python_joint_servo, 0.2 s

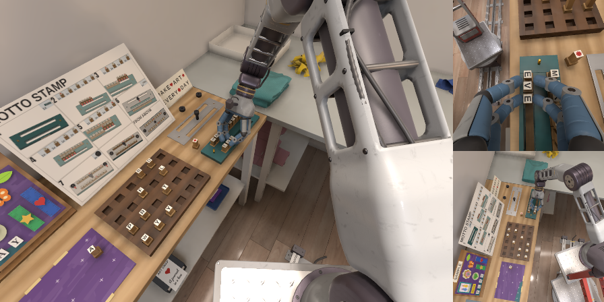R joints -12 54 89 24 66 -61, 757 201 27, -50 28 -82, 53 85 -4, 17, tips 18 -17 146, 18 16 146, -18 14 145, -18 -16 146. Torso joints 430. Base. Head 2 52. Camera 278 193 578, 61 2 -79, 4 -100 0
arm.servo_j([-0.213, 0.942, 1.558, 0.422, 1.158, -1.064])
arm.gripper.move(0.017)
arm.move_thumb(0.018, -0.017, 0.146)
arm.move_index(0.018, 0.016, 0.146)
arm.move_middle(-0.018, 0.014, 0.145)
arm.move_ring(-0.018, -0.016, 0.146)
torso.move(0.430)
base.move(0.000, 0.000, 0.000)
head.move(0.040, 0.910)

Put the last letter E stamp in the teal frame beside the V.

arm.servo_j([-0.215, 0.941, 1.557, 0.422, 1.160, -1.062])
arm.gripper.move(0.020)
arm.move_thumb(0.018, -0.018, 0.146)
arm.move_index(0.018, 0.018, 0.146)
arm.move_middle(-0.018, 0.021, 0.145)
arm.move_ring(-0.018, -0.018, 0.146)
head.move(0.042, 0.910)
